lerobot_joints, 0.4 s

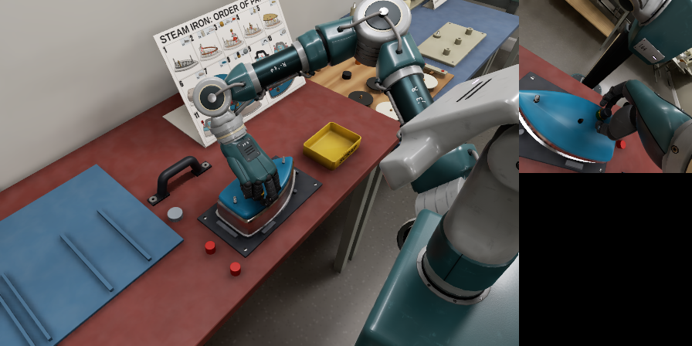R joints 123 38 -126 100 -34 92 58, 407 -129 94, 0 0 -100, -98 20 0, 29, tips 15 25 124, 23 69 125, 7 69 125, -10 40 66, -21 39 60. Torso joints 556. Base. Camera 113 308 707, 38 -57 -72, -83 -56 0
{"j1.pos": 122.9, "j2.pos": 37.6, "j3.pos": -125.9, "j4.pos": 100.3, "j5.pos": -34.3, "j6.pos": 91.9, "j7.pos": 57.7, "grip.pos": 30, "thumb_x.pos": 14.9, "thumb_y.pos": 24.6, "thumb_z.pos": 124.2, "index_x.pos": 23.4, "index_y.pos": 68.9, "index_z.pos": 125.0, "middle_x.pos": 6.7, "middle_y.pos": 68.8, "middle_z.pos": 125.4, "ring_x.pos": -9.7, "ring_y.pos": 40.1, "ring_z.pos": 65.7, "little_x.pos": -21.3, "little_y.pos": 39.1, "little_z.pos": 59.7, "t1.pos": 555.7, "forward.pos": 0.0, "left.pos": 0.0, "turn_left.pos": 0.0}

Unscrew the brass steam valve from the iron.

{"j1.pos": 123.0, "j2.pos": 38.5, "j3.pos": -126.2, "j4.pos": 100.5, "j5.pos": -33.6, "j6.pos": 90.4, "j7.pos": 60.1, "grip.pos": 31, "thumb_x.pos": 14.5, "thumb_y.pos": 24.4, "thumb_z.pos": 124.7, "index_x.pos": 23.3, "index_y.pos": 69.0, "index_z.pos": 125.0, "middle_x.pos": 6.7, "middle_y.pos": 68.8, "middle_z.pos": 125.4, "ring_x.pos": -9.7, "ring_y.pos": 40.2, "ring_z.pos": 65.9, "little_x.pos": -21.0, "little_y.pos": 39.2, "little_z.pos": 59.1, "t1.pos": 555.7, "forward.pos": 0.0, "left.pos": 0.0, "turn_left.pos": 0.0}
